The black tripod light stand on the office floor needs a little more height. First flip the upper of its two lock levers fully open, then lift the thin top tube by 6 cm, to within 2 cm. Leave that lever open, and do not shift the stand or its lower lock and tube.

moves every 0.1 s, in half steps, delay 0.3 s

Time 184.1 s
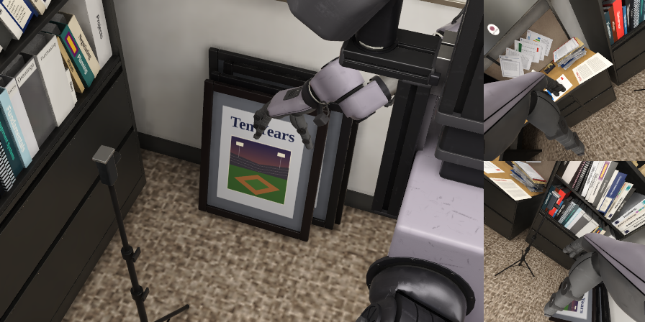C548 R521769508500600500406500535096t515488623i526605624m505606625r484606622l460602603e621697517 L398768339500600500594500465096t515512623i526395624m505394625r484394622l460398603e496746318

hold
R500502500e500502500 L500502500
R500508500e500508500 L500508500e500508500
R500518500e500518500 L500516500e500518500
R500526500e500526500 L500526500e500526500
R500534500e500534500 L500534500e500534500
R500540500e493524508 L500540500e500540500
R499548498e475498521 L500548500e502544499
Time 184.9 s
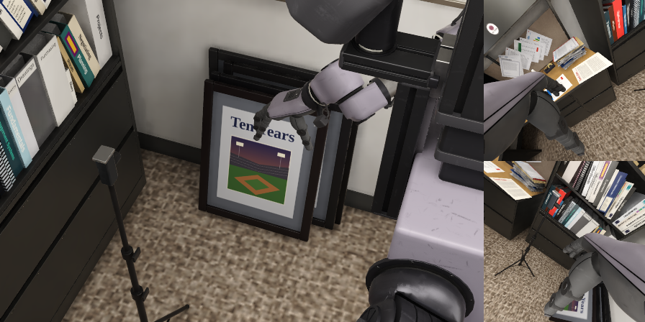C548 R521772508500600500406500535096t515488623i526605624m505606625r484606622l460602603e621701517 L398770339500600500594500465096t515512623i526395624m505394625r484394622l460398603e496749318

R499552498e464488527 L500552500e503546501
R498550501e477510516 L500548500e503544501
R500548500e489530505 L500548500e502546499
R499544498e495536503 L500544500e500542500
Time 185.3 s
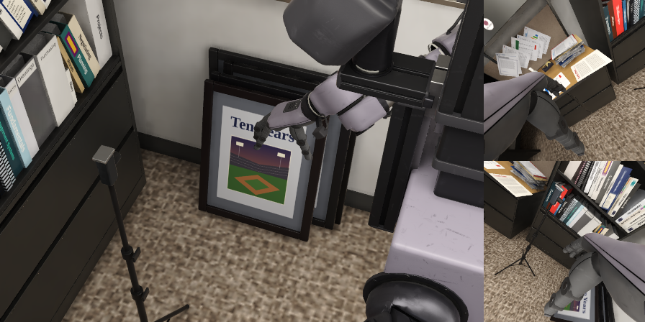C548 R521781508500600500406500535096t515488623i526605624m505606625r484606622l460602603e617702520 L398779339500600500594500465096t515512623i526395624m505394625r484394622l460398603e496757318

R500544500e498540501 L500544500e500544500
R498540501e505552497 L500540500e499542498
R500542500e505552497 L502542499e499544498
R500544500e498542501 L500544500e500544500
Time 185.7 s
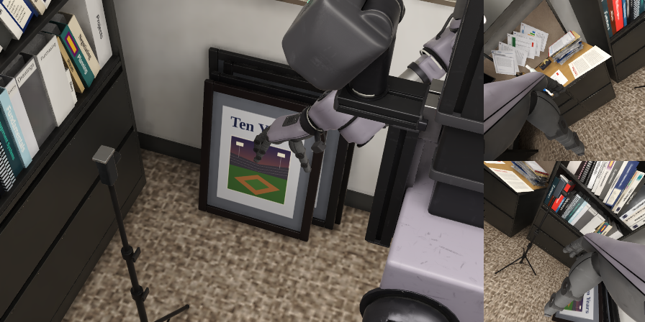C548 R521790508500600500406500535096t515488623i526605624m505606625r484606622l460602603e616707521 L398788339500600500594500465096t515512623i526395624m505394625r484394622l460398603e497764318

R500544500e498540501 L500544500e500544500
R500544500e496538502 L500544500e500542500
R500542500e500542500 L499542498e500542500
R500542500e502544499 L500542500e500542500
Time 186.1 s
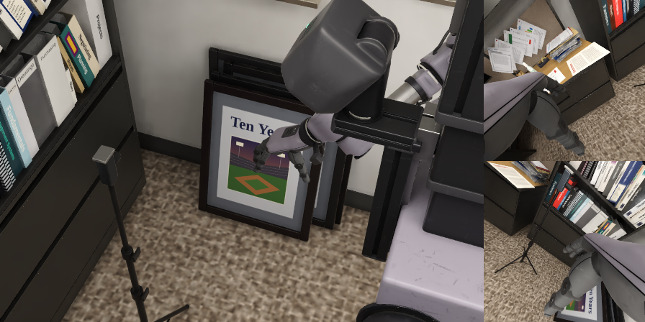C548 R521800508500600500406500535096t515488623i526605624m505606625r484606622l460602603e616719521 L398799339500600500594500465096t515512623i526395624m505394625r484394622l460398603e497776318

R500540500e505550497 L500540500e500542500
R500544500e496540502 L500544500e500544500
R500542500e500542500 L500542500e500542500
R500540500e504546498 L500540500e500542500
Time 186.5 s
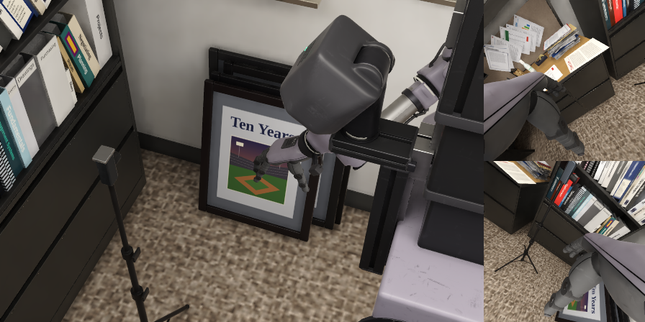C548 R521809508500600500406500535096t515488623i526605624m505606625r484606622l460602603e616728521 L398807339500600500594500465096t515512623i526395624m505394625r484394622l460398603e497785318

R500542500e502544499 L500542500e500542500
R500542500e502546499 L500542500e500542500
R500540500e502544499 L500542500e500542500
R499540498e498540501 L500540500e500542500
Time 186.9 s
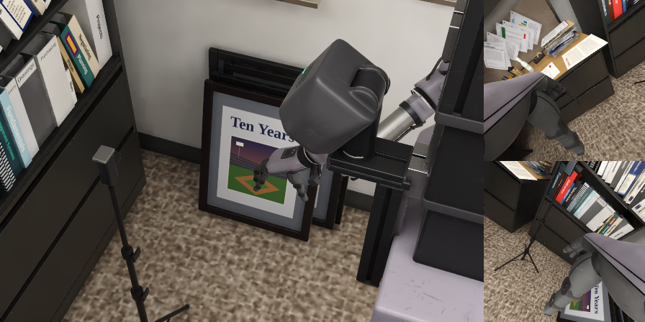C548 R521816508500600500406500535096t515488623i526605624m505606625r484606622l460602603e616735521 L398815339500600500594500465096t515512623i526395624m505394625r484394622l460398603e497791318

R500542500e500542500 L500542500e500542500
R500544500e498540501 L500542500e500542500
R500542500e500542500 L500542500e500542500
R500544500e496540502 L500544500e500544500
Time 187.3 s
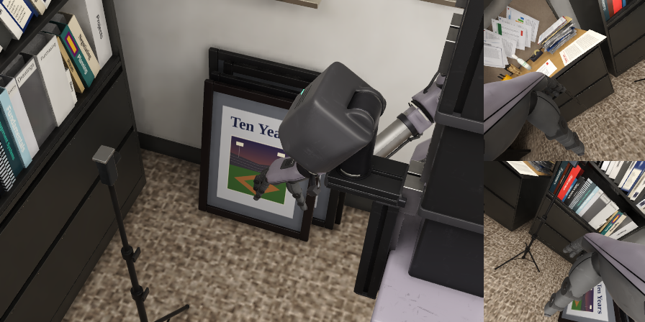C548 R521825508500600500406500535096t515488623i526605624m505606625r484606622l460602603e616743521 L398824339500600500594500465096t515512623i526395624m505394625r484394622l460398603e497800318

R500542500e502544499 L500542500e500544500
R500542500e500542500 L500542500e500542500
R500540500e507554496 L500540500e500542500
R500534500e527582482 L500534500e497542499
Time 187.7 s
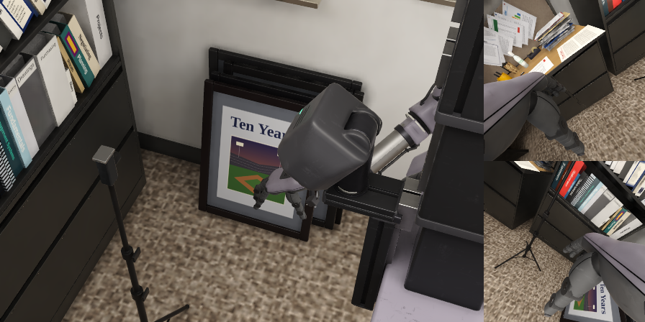C548 R521834508500600500406500535096t515488623i526605624m505606625r484606622l460602603e616752521 L398833339500600500594500465096t515512623i526395624m505394625r484394622l460398603e497809318

R500526500e537600471 L500524500e496534497
R499516498e521564480 L499514498e497522499
R500508500
L499502503
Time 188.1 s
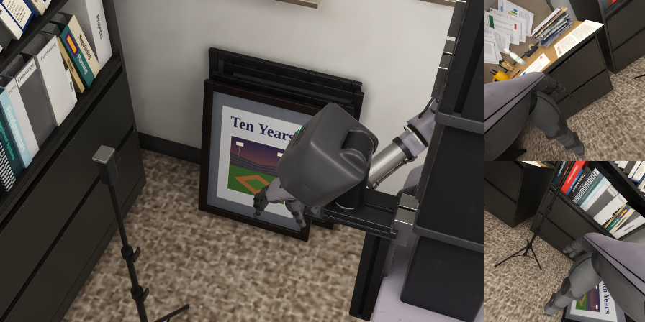C548 R521842508500600500406500535096t515488623i526605624m505606625r484606622l460602603e619764520 L398841339500600500594500465096t515512623i526395624m505394625r484394622l460398603e496818318

hold
hold
hold
hold
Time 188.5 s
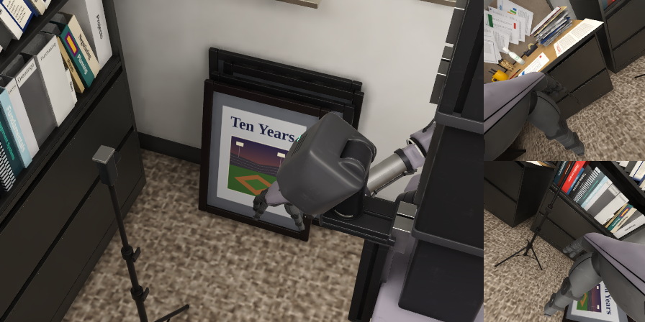C548 R521844508500600500406500535096t515488623i526605624m505606625r484606622l460602603e621773517 L398842339500600500594500465096t515512623i526395624m505394625r484394622l460398603e496820318

R498500505
R496502518501504502500
R492504538502510504500e508524489
R487506560501516506500e511544481
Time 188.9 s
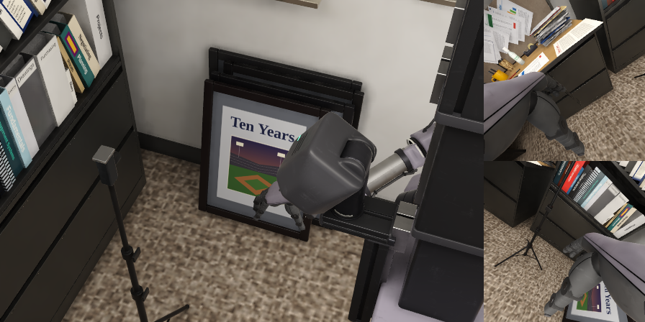C548 R521844508500600500406500535096t515488623i526605624m505606625r484606622l460602603e621773517 L398843339500600500594500465096t515512623i526395624m505394625r484394622l460398603e496821318

R485510577500520509500e510558475
R482516589499524512500
R480522595496526513500
R476532590491526513500
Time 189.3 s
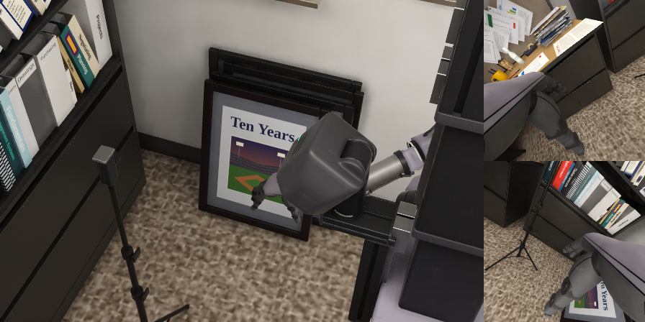C548 R518846520496600500411496545096t515488623i526605624m505606625r484606622l460602603e623780514 L398843339500600500594500465096t515512623i526395624m505394625r484394622l460398603e496821318

R470540582487526515500
R457550566482526518500
R440560546476522519500
R422564519472516521500
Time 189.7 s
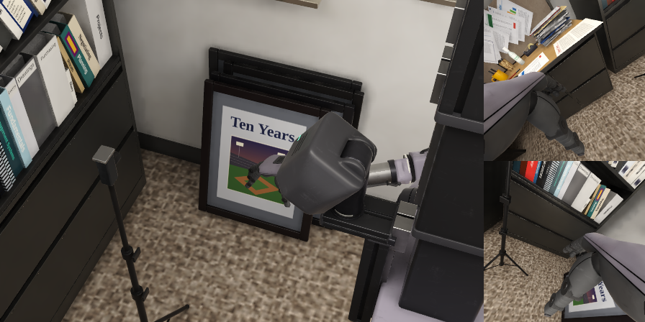C548 R514850537488599497419492559096t515488623i526605624m505606625r484606622l460602603e621793508 L398843339500600500594500465096t515512623i526395624m505394625r484394622l460398603e496821318

R400564492469512522500
R380558466467506523500
R363546441468500525500 L499500498
R354532423468494525500
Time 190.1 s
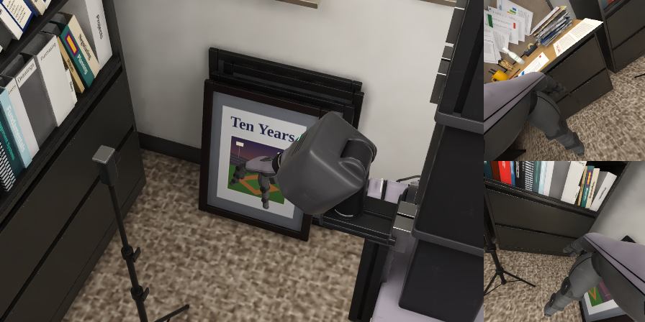C548 R497864543471593478430495571096t515488623i526605624m505606625r484606622l460602603e599819495 L398843339500600500594500465096t515512623i526395624m505394625r484394622l460398603e496821318

R355514411471490523500
R369500411476490519500
R380490412479490517500
R403486421485490514500
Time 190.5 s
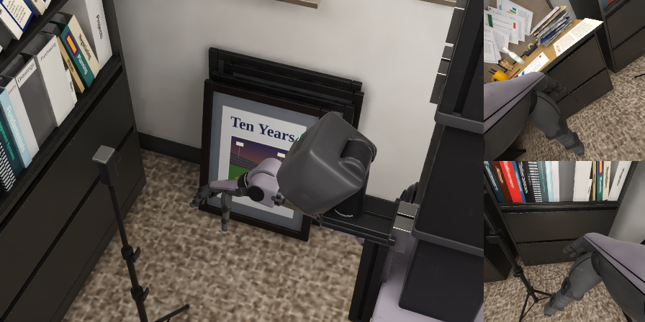C548 R468871528458579456428500569096t515488623i526605624m505606625r484606622l460602603e572827484 L398843339500600500594500465096t515512623i526395624m505394625r484394622l460398603e496821318

R426484436489492510500
R454488461492494506500
R478494482
R496498496
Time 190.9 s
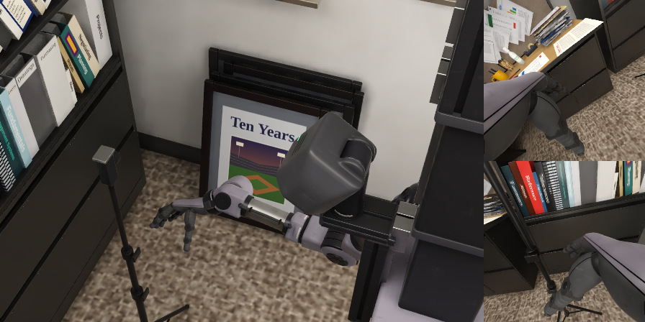C548 R446868511454569444423500564096t515488623i526605624m505606625r484606622l460602603e555825476 L398843339500600500594500465096t515512623i526395624m505394625r484394622l460398603e496821318

hold
hold
R500500500
R493506490
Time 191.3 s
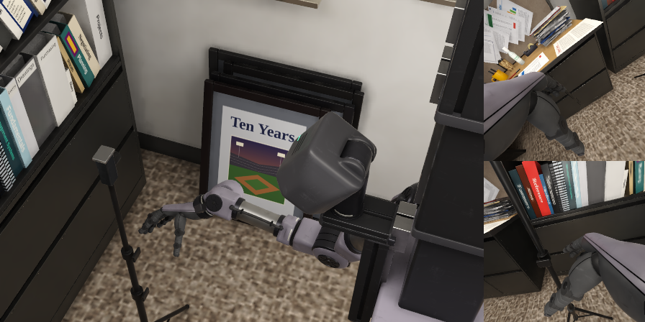C548 R443867508454567442422500563096t515488623i526605624m505606625r484606622l460602603e552825475 L398843339500600500594500465096t515512623i526395624m505394625r484394622l460398603e496821318

R487512478
R480516465
R478518460501500502500
R486516462
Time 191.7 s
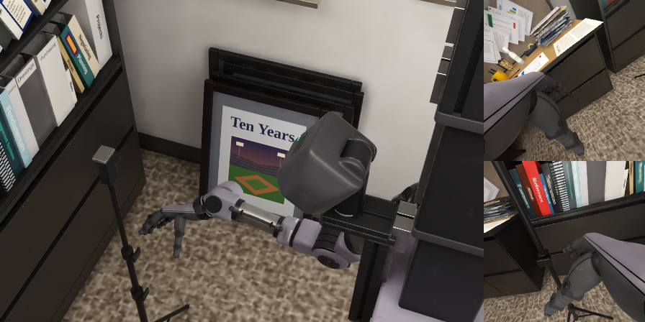C548 R443868507453567442422500563096t515488623i526605624m505606625r484606622l460602603e552825475 L398843339500600500594500465096t515512623i526395624m505394625r484394622l460398603e496820318

R500512469
R513506476
R519502479
R521500483
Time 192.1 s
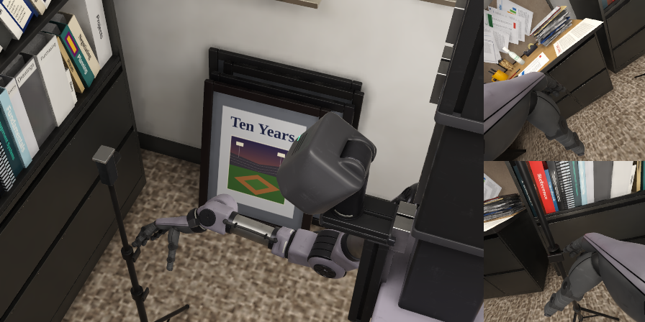C548 R439871499453567443422500563096t515488623i526605624m505606625r484606622l460602603e550827468 L398843339500600500594500465096t515512623i526395624m505394625r484394622l460398603e496820318

R521500480
R520500477i500497501
R515502477
R511500477
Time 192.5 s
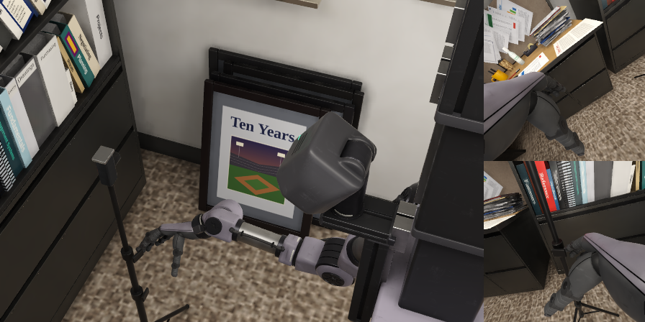C548 R444871495453567443422499563096t515488623i526607624m505606625r484606622l460602603e555830465 L398843339500600500594500465096t515512623i526395624m505394625r484394622l460398603e496820318

R508498480t500501500i500498501m500499500r500499500l500499500
R506490495
R504480513498500501500i500496501m500498500r500499500l500499500
R498466528494502505500t500503501i500498500m500499500r500497500l500498501
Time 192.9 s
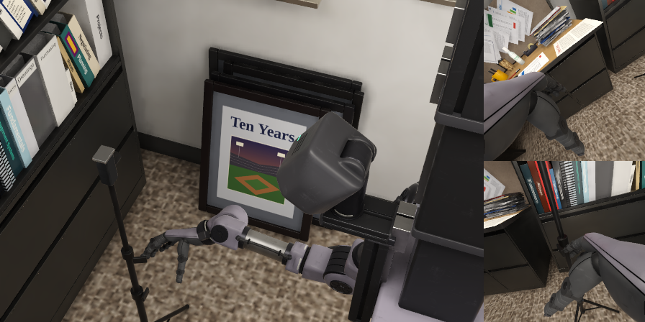C548 R446871490453567443422499563096t515488623i526605625m505606625r484606622l460602603e558832461 L398843339500600500594500465096t515512623i526395624m505394625r484394622l460398603e496820318

R490454534488506513500t500506501m500498500r500499500l501495503
R481454529482510518500t500506501i500500499m500495500r500496500
R476456523478512522500t500506501i500499499m500493500r500495500l501496502
R472458521477512525500t500505500i500496499m500495500l500499501
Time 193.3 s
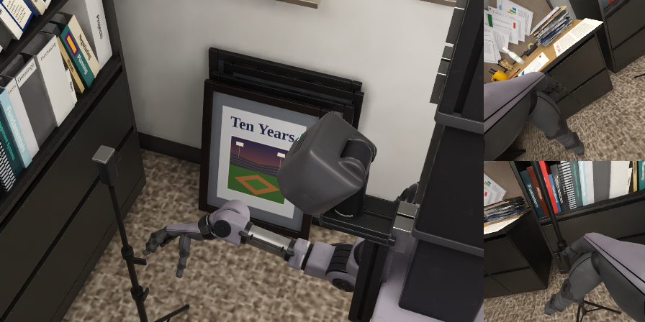C548 R446866494451564441423499564096t515490624i525598627m505605625r484604622l461600604e559832464 L398843339500600500594500465096t515512623i526395624m505394625r484394622l460398603e496820318

R472456521477512525500t500505500i500497498m500494500r500495500l501498501
R472458521477512525500m500495500r500495500l501495502
R471460519477512525500t500504500i500496499m500494500r501494500l501496502
R470458520477512525500t500505500m500495500r501492500l501495502
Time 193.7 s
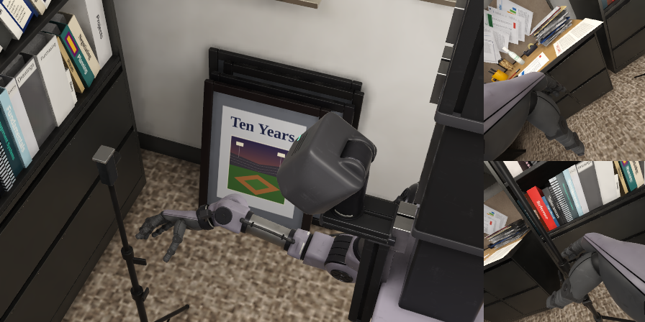C548 R440856499437545437429498570083t515498625i525593627m505598625r485599622l462596606e559830469 L398843339500600500594500465096t515512623i526395624m505394625r484394622l460398603e496820318

R471460519476512523500t500506500i500495500m500494500l501495501
R473462518479512521500i500496500m500495500r500495500l501496501
R477468516481510521500t500504500i500496500m500495500r500495500l501495500
R483476511487508515500t500504500i500496500m500495500r500495500l501496500
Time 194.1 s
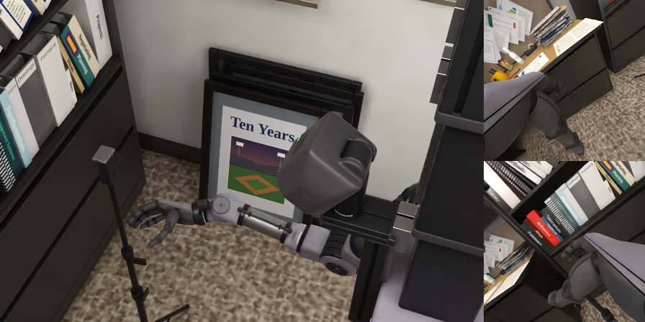C548 R433845503424519438436498577070t515504624i524588626m505590625r485590622l463589609e555827473 L398843339500600500594500465096t515512623i526395624m505394625r484394622l460398603e496821318

R490484507491504509500t500504500i500496500m500495500r500495500l501496500
R495492503t499504500i500497500m500496500r500496500
Rt500504500m500499500
Rt500516498i499492499m500496499
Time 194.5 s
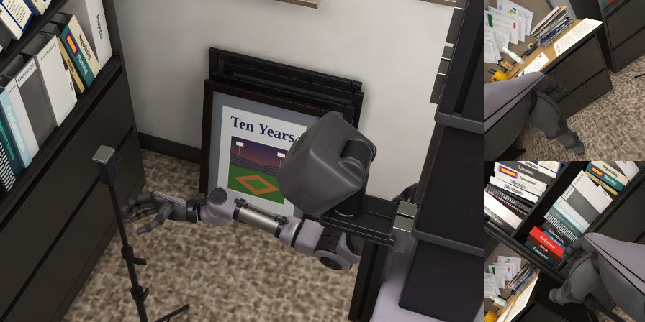C548 R429839506419504441441499581060t516509624i524583626m505584625r486584622l464583610e553825475 L398843339500600500594500465096t515512623i526395624m505394625r484394622l460398603e496821318

Rt500501500i500499500m500499500
R499500498500502500500t500499500i500499500m500499500r500498500l500499500
R495500494t500497501i500500501m500497501r500496500l501497500
R487502488t500501500i500498500m500499500r500498500l500499500
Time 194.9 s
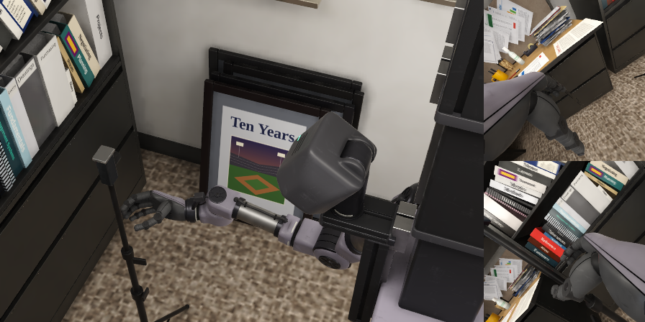C548 R429839506419504441441500581045t515519624i523578625m505580625r486582622l465582610e553825475 L398843339500600500594500465096t515512623i526395624m505394625r484394622l460398603e496821318

R479502484t500504500i500495500m500495500r500496500l501497500
R475502481t500506500i499494500m500494500r500495500l501495500
R479502484t500504500m500490500l502491500
R485500487t500504500i499494500m500495500r500495500l501495500
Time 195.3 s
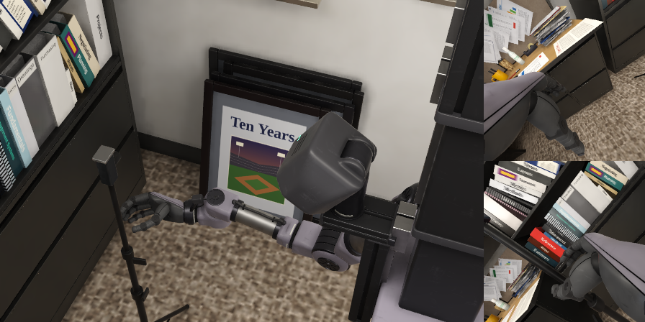C548 R426839504419503442442500581047t515516624i523577626m505579625r486578622l465580610e550825473 L398843339500600500594500465096t515512623i526395624m505394625r484394622l460398603e496821318

R493500495t500504500m500495500r500495500l501496500
Rr500495500l501497500
Rt500501500i500498500m500499500
R500500500t500507499i500494499m500498500r500495500l501494500
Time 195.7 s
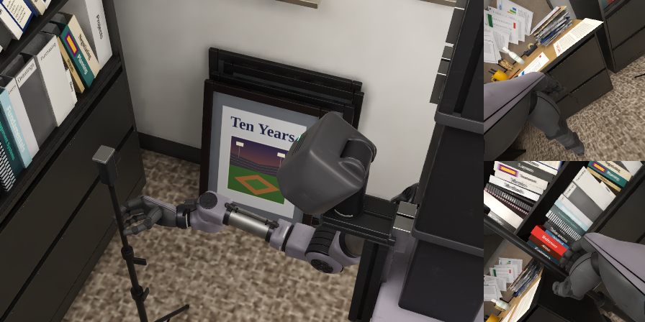C548 R423839501419503442441500581034t515521624i523570626m505570625r487572622l467572610e547824472 L398843339500600500594500465096t515512623i526395624m505394625r484394622l460398603e496821318

Rt500501500i500497500r500499500l500499500
Rt500504500i500495500m500495500r500496500l501497500
Rt500503500i500496500m500495500r500495500l501495500
Rt500504500i499494500m500495500
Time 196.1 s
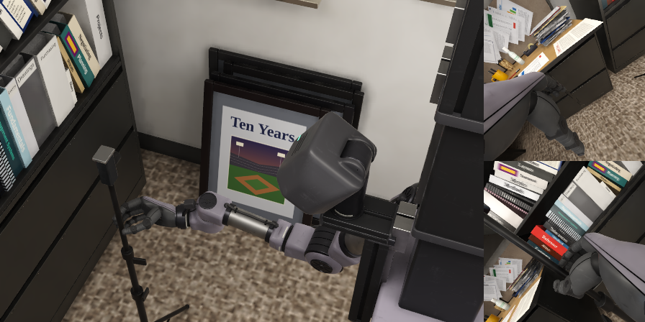C548 R423839501419503442442500581027t515526624i522566625m505568625r487567622l468568610e547824472 L398843339500600500594500465096t515512623i526395624m505394625r484394622l460398603e496821318

Rt500504500i499494500m500495500r500495500l501494500
Rt500504500i500495500m500495500r500495500l501494500
Rt500504500i500500499m500495500r500495500l501494500
Rt500504500m500499499r500497500l501494500
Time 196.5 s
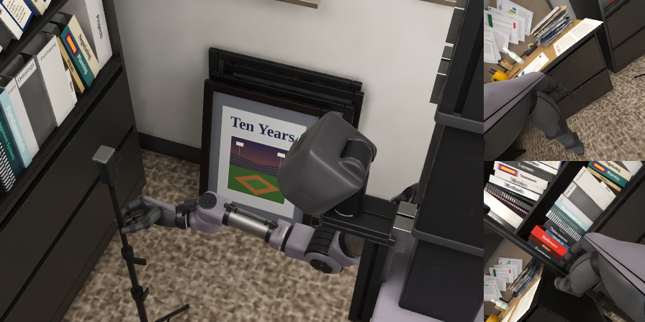C548 R423839501419503442442500581017t515530624i522561626m505562625r488562622l469562610e547824471 L398843339500600500594500465096t515512623i526395624m505394625r484394622l460398603e496820318

Rt500502500m500500499r500500499l501494500
Rt501513496i499490498m500495498r500496499l501497500
Rt502525490i499483495m500491497r500495498
Rt504533484i498479492m500488495r500494498
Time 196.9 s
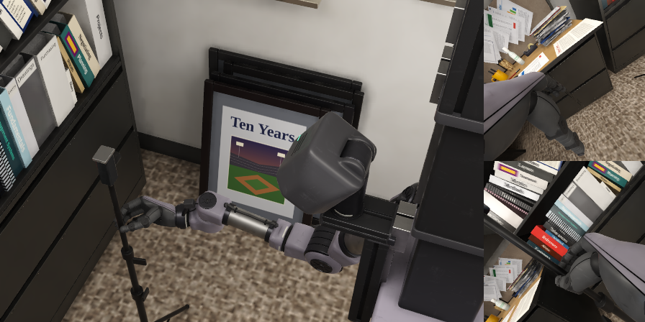C548 R423839501419504442442500581013t515533625i522561625m505560625r488560622l470555610e547824472 L398843339500600500594500465096t515512623i526395624m505394625r484394622l460398603e496820318

Rr501493497
Rt505533484i498480491m500488495l500499500
Rr500494498
R502498499
R502488499
R500476500
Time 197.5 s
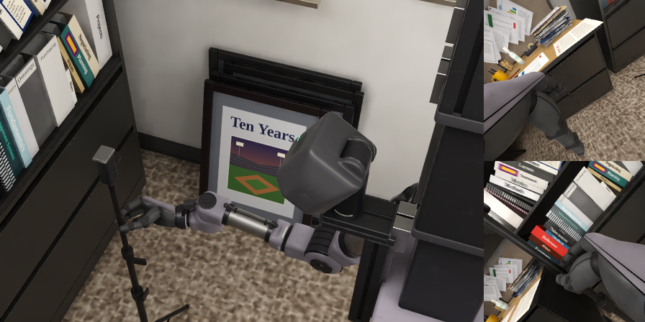C548 R423839501419504442442499581008t515535624i521558625m505559625r488559622l471553610e547824471 L398843339500600500594500465096t515512623i526395624m505394625r484394622l460398603e496820318

R498462501
R498452501
R498448501
R498448501
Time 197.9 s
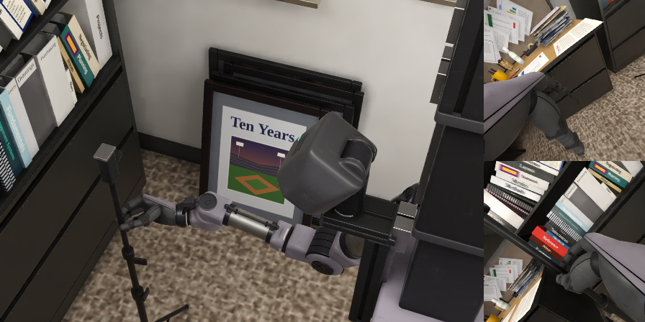C548 R423836501419504442442500581008t515535624i521558625m505559626r488559622l471553610e548825471 L398843339500600500594500465096t515512623i526395624m505394625r484394622l460398603e496821318

R498458501
R500470500
R500484500
hold
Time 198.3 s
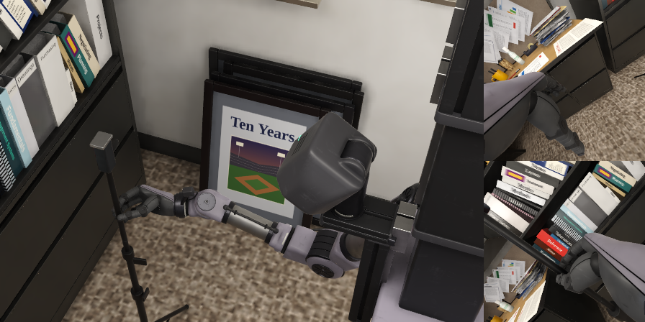C548 R423826501419504442441500581008t515535624i521558625m505558626r488559622l471553610e548825469 L398843339500600500594500465096t515512623i526395624m505394625r484394622l460398603e496820318

hold
R500500500t504525489i499484494m500491496r500496498
Rt501509497i500495498m500497499r500498500
Rt500499500i500501500m500501500r500501500
Rl500501500
Ri500501500m500501500r500501500l500502500
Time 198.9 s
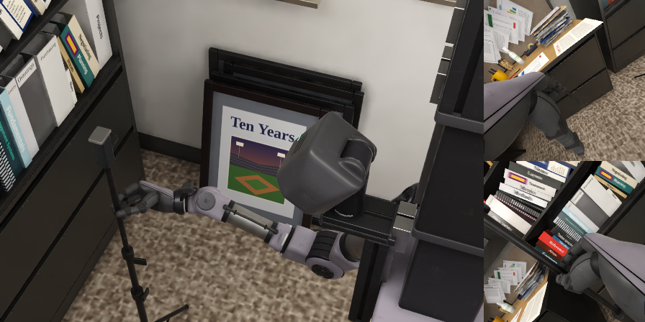C548 R423824501419504442442500581010t515534624i521558626m505559626r488559622l471553610e548825469 L398843339500600500594500465096t515512623i526395624m505394625r484394622l460398603e496820318

R500502500t501500500r500501500
Rt500498500i500502500m500503500r500503500l499504500
Rt500494500i501506499m500506499r499507499l498507500
Rt500490500i501510499m500509499r499509500l498511500
Ri501510499m500509499r499508500l497514500
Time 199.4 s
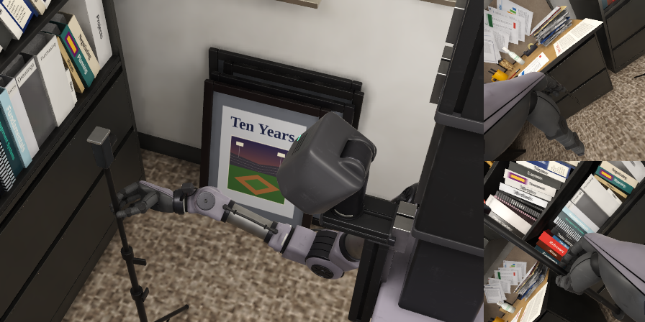C548 R423824501419503442442500581014t515532624i522561626m505561626r488562622l470555610e548825469 L398843339500600500594500465096t515512623i526395624m505394625r484394622l460398603e496820318

Ri501506500m500505500
Rl498507500
R503500501t500499500m500501500r500501500l499504500
R511500508t500495500i500504500m500504500r500504500l499506500
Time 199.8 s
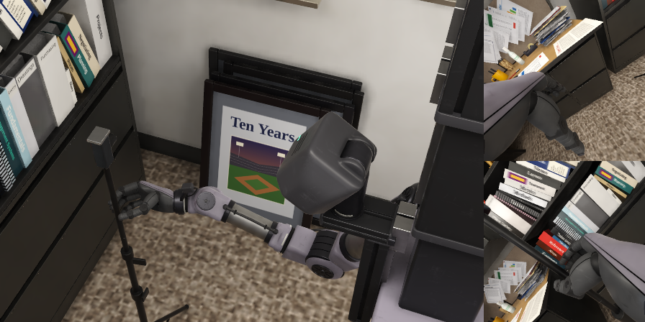C548 R423824501419503442442500581033t515523624i523571625m505571625r487571622l467569610e548825469 L398843339500600500594500465096t515512623i526395624m505394625r484394622l460398603e496821318

R524500517t500498500i500501500m500502500r500502500l500502500
R548500525t500495500i500504500m500504500r500504500l499504500
R570500528t500498500i500501500m500502500r500502500l500501500
R589502513t500495500i500505500m500505500r500505500l499505500
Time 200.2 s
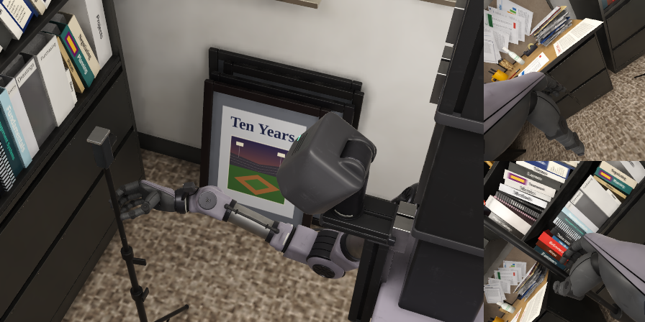C548 R425824503419504442442500581039t515520624i523574625m505574625r487574622l466575610e550826470 L398843339500600500594500465096t515512623i526395624m505394625r484394622l460398603e496820318

R599500493t500499500i500501500m500501500r500502500l500501500
R595500480t500496500i500504500m500504500r500504500l499504500
R581500480t500499500i500501500m500501500r500501500l500501499
R558498487t500495500i500505500m500505500r500504500l499504499
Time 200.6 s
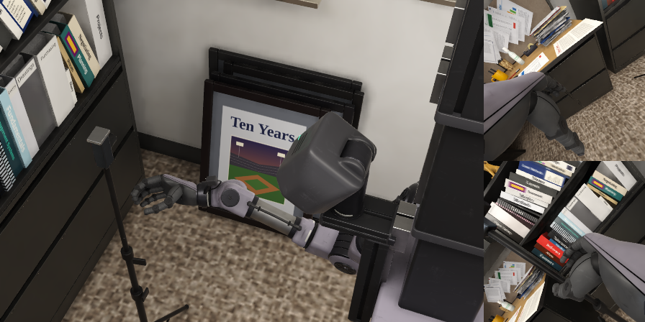C548 R442824506419504442442500581046t515516624i523577625m505578625r486578622l465578610e567831474 L398843339500600500594500465096t515512623i526395624m505394625r484394622l460398603e496820318

R538498492t500493500i501507500m500507500r499507500l499504500
R518498496t501490500i501510500m500510500r499510500l499507501
Rt501490500i501510500m500510500r499510500l499507500
Rt500493500
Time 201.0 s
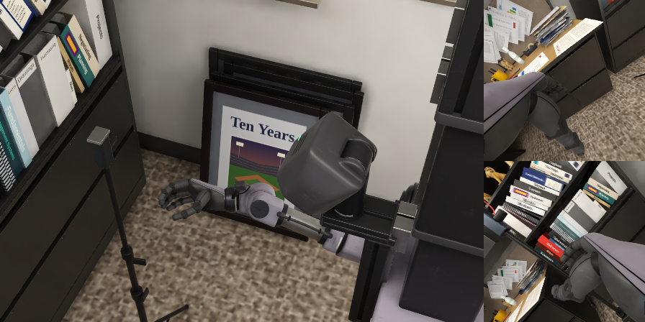C548 R455824503419504442442500581052t514514624i524580625m505581625r486580622l465581609e580832474 L398843339500600500594500465096t515512623i526395624m505394625r484394622l460398603e496820317

Rt500496500l499504499
hold
hold
hold
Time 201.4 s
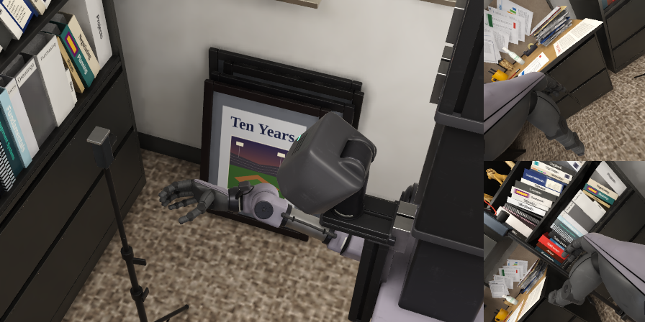C548 R456824502419504442442500581074t515502624i525591625m505592625r485592622l463589609e583832474 L398843339500600500594500465096t515512623i526395624m505394625r484394622l460398603e496820318

Rl500501500
hold
hold
hold
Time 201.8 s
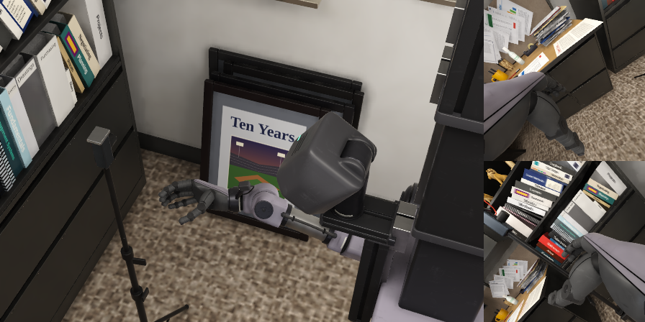C548 R456824502419504442442500581075t515502624i525591625m505592625r485592622l463591608e583832474 L398843339500600500594500465096t515512623i526395624m505394625r484394622l460398603e496821318

hold
hold
hold
hold
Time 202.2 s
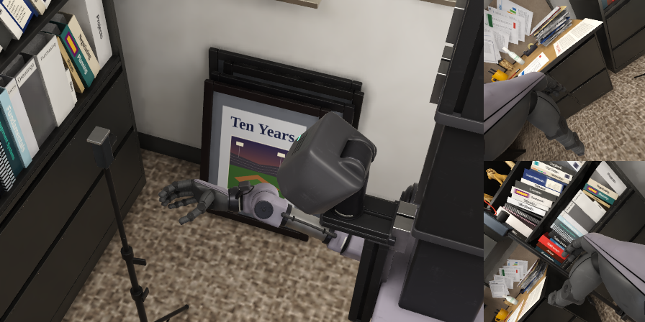C548 R456824502419504442442500581075t515502624i525591625m505592625r485592622l463591608e583832474 L398843339500600500594500465096t515512623i526395624m505394625r484394622l460398603e496821318

done
